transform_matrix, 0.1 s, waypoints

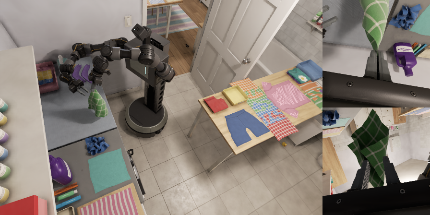R 595 -142 1051, -12 98 -16, -99 -12 -1, 28. L 606 16 1240, 46 -8 -88, 39 91 12, 2. Base. Camera 982 812 2238, -48 -30 -83, -63 77 9
right matrix: 0.030 -0.992 -0.120 0.595 -0.157 -0.123 0.980 -0.142 -0.987 -0.010 -0.160 1.051; gripper: 0.028
left matrix: -0.796 0.391 0.462 0.606 0.401 0.912 -0.081 0.016 -0.453 0.121 -0.883 1.240; gripper: 0.002
base: 0.000 0.000 0.000

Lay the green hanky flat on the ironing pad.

right matrix: 0.060 -0.966 -0.251 0.620 -0.199 -0.258 0.945 -0.110 -0.978 -0.006 -0.208 1.057
left matrix: -0.796 0.392 0.461 0.606 0.402 0.912 -0.081 0.017 -0.453 0.121 -0.883 1.240; gripper: 0.003
